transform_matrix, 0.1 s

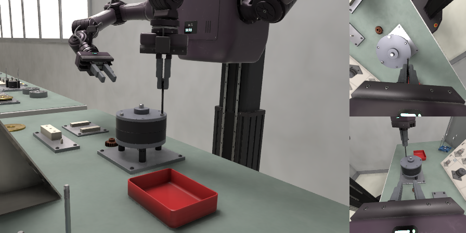R 384 -139 191, -1 89 -47, 100 1 0, 28. L 377 129 201, 0 0 -100, -71 70 0, 5. Base. Camera 855 725 293, -64 -74 -22, -76 65 4
right matrix: -0.008 1.000 -0.008 0.384 0.465 0.011 0.885 -0.139 0.885 0.003 -0.465 0.191; gripper: 0.028
left matrix: -0.701 -0.713 0.002 0.377 -0.713 0.701 -0.005 0.129 0.002 -0.005 -1.000 0.201; gripper: 0.005
base: 0.000 0.000 0.000

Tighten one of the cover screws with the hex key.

right matrix: -0.007 1.000 -0.009 0.385 0.466 0.011 0.885 -0.139 0.885 0.002 -0.466 0.191
left matrix: -0.760 -0.649 -0.001 0.378 -0.649 0.760 0.004 0.129 -0.002 0.004 -1.000 0.199; gripper: 0.000
